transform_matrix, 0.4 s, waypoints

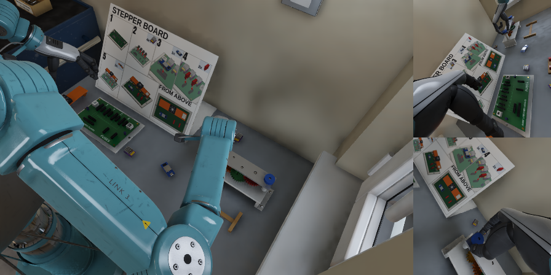R 333 -466 117, 0 0 -100, 100 4 0, 15, tips 17 26 125, 15 68 125, 7 44 70. L 367 -15 180, 0 0 -100, -59 80 0, 96, tips 15 12 123, 21 -106 124, 4 -106 125. Base. Camera -119 -539 786, 57 12 -81, 31 -95 7
right matrix: -0.044 0.999 -0.001 0.333 0.999 0.044 0.000 -0.466 0.000 -0.001 -1.000 0.117; gripper: 0.015; thumb: 0.017 0.026 0.125; index: 0.015 0.068 0.125; middle: 0.007 0.044 0.070
left matrix: -0.805 -0.594 0.002 0.367 -0.594 0.805 -0.001 -0.015 -0.001 -0.002 -1.000 0.180; gripper: 0.096; thumb: 0.015 0.012 0.123; index: 0.021 -0.106 0.124; middle: 0.004 -0.106 0.125
base: 0.000 0.000 0.000

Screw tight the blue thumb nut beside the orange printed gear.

right matrix: -0.043 0.999 -0.001 0.333 0.999 0.043 0.000 -0.466 0.000 -0.001 -1.000 0.117; gripper: 0.013; thumb: 0.000 0.029 0.125; index: 0.031 0.065 0.125; middle: 0.007 0.044 0.069
left matrix: -0.805 -0.594 0.001 0.367 -0.594 0.805 -0.001 -0.015 -0.001 -0.002 -1.000 0.180
